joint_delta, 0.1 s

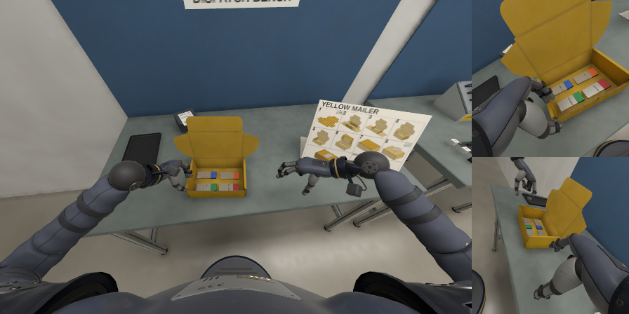R joints 2 55 -8 122 88 -63 -23, 399 -201 154, -6 30 -95, 58 79 21, 89, tips 15 -3 125, 24 101 126, 6 100 126, -10 40 65, -22 39 59. L joints 9 50 -23 135 39 -77 52, 414 183 138, -7 -28 -96, -100 5 6, 43, tips 15 -18 124, 24 -76 125, 7 -76 125, -10 -40 66, -21 -39 59. Torso joints 792. Base. Head 0 52. Camera 126 1 647, 62 0 -78, 0 -100 0

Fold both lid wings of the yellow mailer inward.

R515470498466511518546494t500500500i500499500m500496500r500500501l501500501 L435567610432630638452501t500500500i500500500m500499500l500500500 B500500500
